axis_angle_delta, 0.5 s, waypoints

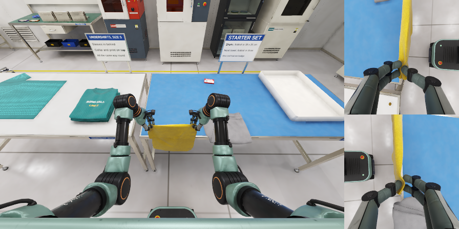R 557 -123 177, 16 30 -94, 99 0 17, 1, tips 0 -8 143, 12 11 146, -12 9 145. L 557 120 177, 16 -34 -93, -99 -1 -17, 0, tips 0 8 143, 12 -7 145, -12 -9 145. Base. Head 0 50. Camera 132 0 781, 64 0 -77, 0 -100 0

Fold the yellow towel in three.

right position: 4.4 0.0 -0.2; rotation: -0.95 0.26 -0.19 6.1; gripper: 0.0; thumb: 0.0 1.5 -0.8; index: 0.0 -1.5 -0.8; middle: 0.0 -1.5 -0.7
left position: 4.3 0.0 -0.1; rotation: 0.95 0.28 0.12 5.9; thumb: 0.0 -1.6 -0.9; index: 0.0 1.2 -0.6; middle: 0.0 1.5 -0.7
base: 0.1 0.0 0.0
